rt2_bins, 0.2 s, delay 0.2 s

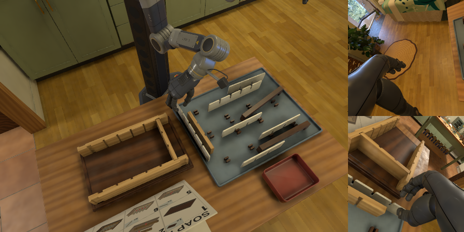R 347 -396 82, -4 -7 -100, -49 -87 8, 21, tips 15 29 124, 23 65 126, 6 65 125, -10 40 66, -22 39 59. L 493 113 266, 0 0 -100, -100 0 0, 96, tips 15 12 123, 21 -106 124, 4 -106 125, -13 -107 122, -28 -104 102. Base. Camera 603 -761 759, -32 40 -86, 83 55 -5

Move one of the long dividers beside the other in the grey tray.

0 128 128 121 128 128 128 210 128 132 127 128 126 128 128 126 128 128 128 128 128 128 128 128 128 128 128 128 128 0 128 128 128 128 128 128 128 128 128 128 128 128 128 128 128 128 128 128
